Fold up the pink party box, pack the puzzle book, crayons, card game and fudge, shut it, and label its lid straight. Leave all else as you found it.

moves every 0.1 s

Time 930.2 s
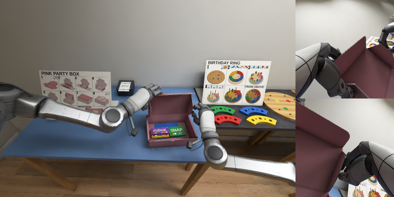C541 R560621361491548587517415549005t517540634i525561635m507561636r489561632e638600272 L509602362542563565444575464077t511496634i525402635m507403635r489407632e389565320 E500541

R499501496 L501502494t499500500i500499500e504498503
R499501497 L501501495
R499500498i500501501 L501501495
Li500501500
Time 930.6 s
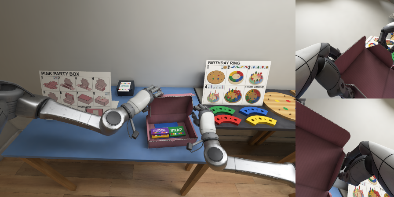C541 R560621360491548587517415549005t517540634i525562636m507561636r489561632e638600271 L509603361541563565444574464079t511497634i525401635m507403635r489407632e390565321 E500541

hold
L500500498
Ri501500500
R499499499
R499499498 L500501498501500500500
R499500497 L500502496502500500500
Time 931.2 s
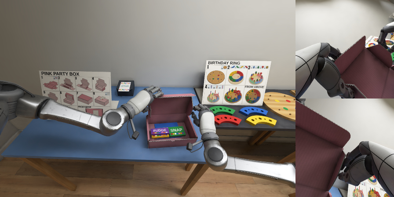C541 R560621360491548587517415549005t517540634i525561636m507561636r489561632e638600271 L509603360541563566443574464079t511497634i524401635m507403635r489407632e390565321 E500541

R500500497 L499503496502501501500
R500500497 L499504496502501501500
R499501496i500499500 L499504495503500500500
R499501495 L500504494503500500500
